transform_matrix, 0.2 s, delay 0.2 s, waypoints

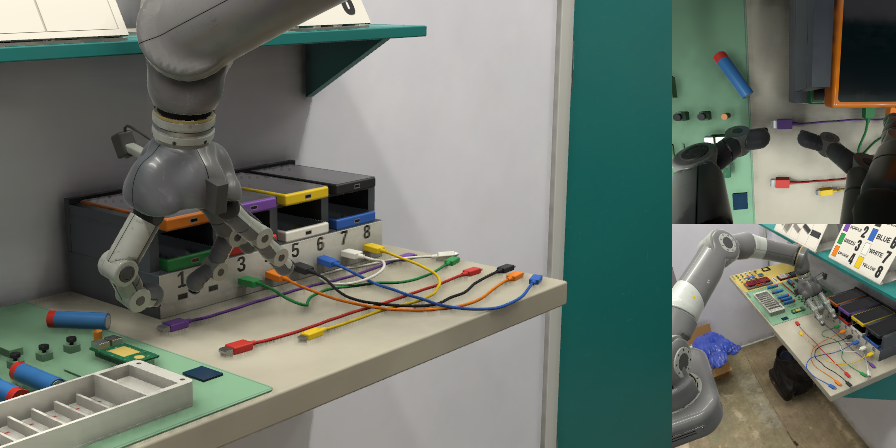R 687 432 39, 25 -8 -97, 0 -100 8, 33, tips 0 -29 158, 30 124 157, 0 27 160, -30 125 157. Camera -204 1061 352, 70 -68 -22, -70 -72 -1
matrix: 0.969 0.005 0.247 0.687 0.025 -0.997 -0.078 0.432 0.246 0.082 -0.966 0.039; gripper: 0.033; thumb: 0.000 -0.029 0.158; index: 0.030 0.124 0.157; middle: 0.000 0.027 0.160; ring: -0.030 0.125 0.157

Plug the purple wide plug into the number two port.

matrix: 0.969 0.003 0.247 0.691 0.023 -0.997 -0.078 0.431 0.246 0.081 -0.966 0.010; index: 0.030 0.125 0.156; ring: -0.030 0.125 0.156
